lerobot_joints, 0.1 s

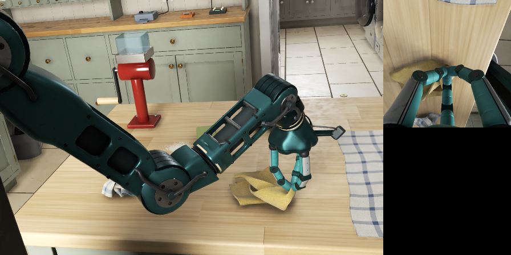R joints 51 30 88 16 -81 158, 425 -382 948, 0 0 -100, -89 45 0, 0, tips 0 -7 153, 7 4 150, -8 5 154. Torso joints 731. Camera -380 -378 1466, 88 23 -41, 20 -97 -11
{"j1.pos": 51.3, "j2.pos": 30.3, "j3.pos": 87.6, "j4.pos": 15.8, "j5.pos": -81.0, "j6.pos": 158.2, "grip.pos": 0, "thumb_x.pos": 0.0, "thumb_y.pos": -6.7, "thumb_z.pos": 152.6, "index_x.pos": 7.0, "index_y.pos": 4.0, "index_z.pos": 150.2, "middle_x.pos": -8.0, "middle_y.pos": 4.6, "middle_z.pos": 154.2, "t1.pos": 730.8}

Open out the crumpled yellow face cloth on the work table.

{"j1.pos": 54.1, "j2.pos": 29.8, "j3.pos": 82.8, "j4.pos": 15.9, "j5.pos": -75.8, "j6.pos": 156.8, "grip.pos": 28, "thumb_x.pos": 0.0, "thumb_y.pos": 23.7, "thumb_z.pos": 130.6, "index_x.pos": -24.2, "index_y.pos": -14.2, "index_z.pos": 121.2, "middle_x.pos": 31.3, "middle_y.pos": -17.5, "middle_z.pos": 117.0, "t1.pos": 730.8}
